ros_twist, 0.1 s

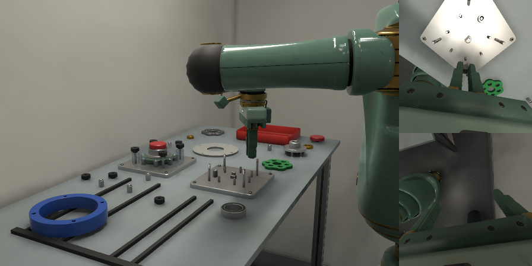R 147 -580 939, 0 0 -100, 0 -100 0, 110. L 415 23 900, -1 1 -100, 53 -85 -1, 12. Base. Camera 64 981 1195, 45 -86 -24, -89 -46 0

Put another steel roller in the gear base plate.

right_twist: {linear: {x: 0.000, y: 0.000, z: 0.000}, angular: {x: 0.00, y: 0.00, z: 0.00}}
right_gripper: {position: 0.110}
left_twist: {linear: {x: -0.001, y: -0.001, z: -0.080}, angular: {x: -0.02, y: -0.01, z: 0.02}}
left_gripper: {position: 0.000}
cmd_vel: {linear: {x: 0.000, y: 0.000}, angular: {z: 0.00}}
